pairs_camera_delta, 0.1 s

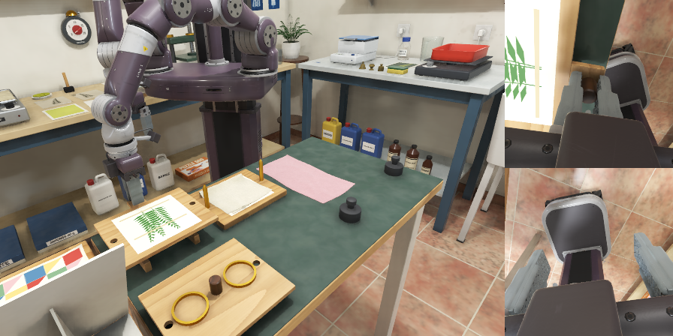R -350 -99 914, 5 88 48, -96 -9 28, 94. L -292 72 773, 5 88 48, -66 -33 68, 17. Base. Camera 490, -5 -88 -48

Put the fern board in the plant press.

R: position x=+0 y=+0 z=+0 | L: position x=-1 y=-5 z=-3 rotation rx=-0.2 ry=+0.2 rz=-0.2 grip=-9 | base forward=+0 left=+0 turn_left=+0.0
